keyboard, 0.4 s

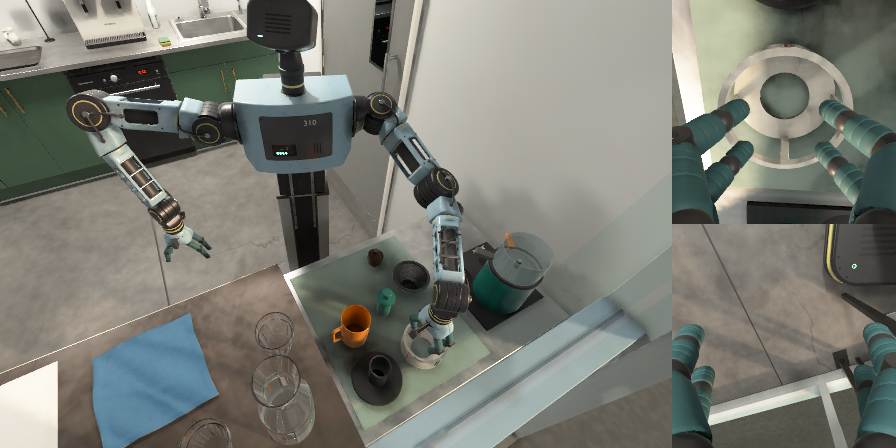R -510 937 687, 0 100 0, 99 0 13, 112, tips 19 -66 131, 19 66 131, -19 66 131, -19 -66 131. L 261 872 364, 0 100 0, -53 -1 85, 50, tips 19 33 131, 19 -33 131, -19 -33 131, -19 33 131. Base. Camera 965, 1 75 66, 100 -1 0

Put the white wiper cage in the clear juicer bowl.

L> d1 f24 w1
